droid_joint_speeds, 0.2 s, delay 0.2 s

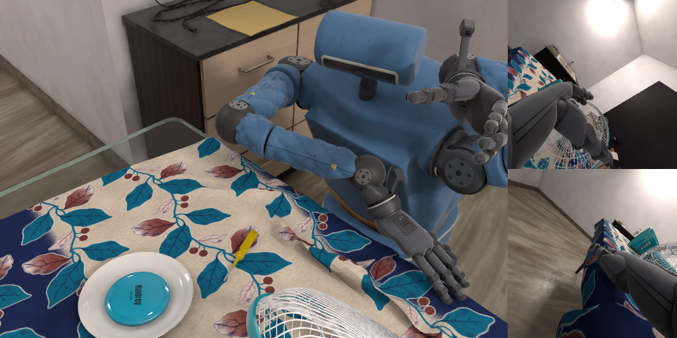R joints 125 -14 -90 97 71 -45 38, 403 289 730, 1 20 -98, 8 98 20, 29, tips 58 103 74, 33 142 97, 6 154 100, -22 144 97. L joints 32 126 59 143 -116 104 5, 483 305 1137, 99 -10 14, -10 -100 0, 96, tips 17 13 122, 29 -106 124, 6 -107 125, -18 -107 121. Torso joints 30. Camera 1067 548 1501, -53 -58 -62, -74 68 0

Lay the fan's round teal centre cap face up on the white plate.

[0.00, 0.00, 0.00, 0.00, 0.00, 0.00, 0.00, 0.71, 0.000, 0.000, 0.000, 0.000, 0.000, 0.000, 0.000, 0.000, 0.000, 0.000, 0.000, 0.000, 0.00, 0.00, 0.00, 0.00, 0.00, 0.00, 0.00, 0.00, 0.000, 0.000, 0.000, 0.000, 0.000, 0.000, 0.000, 0.000, 0.000, 0.000, 0.000, 0.000, 0.000]
